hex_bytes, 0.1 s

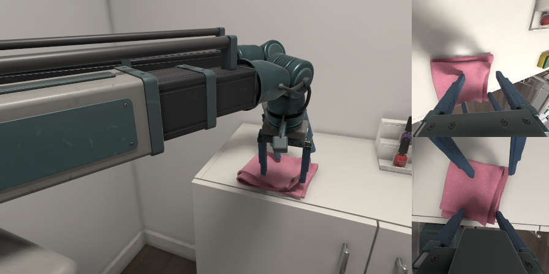R 161 329 528, 11 96 25, 91 0 -42, 74. L 209 317 611, 27 91 -31, 85 -38 -36, 74. Camera 1175, -1 41 91, 100 3 0

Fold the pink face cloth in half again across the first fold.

7FE81880080080080012F7FF816809800800800146
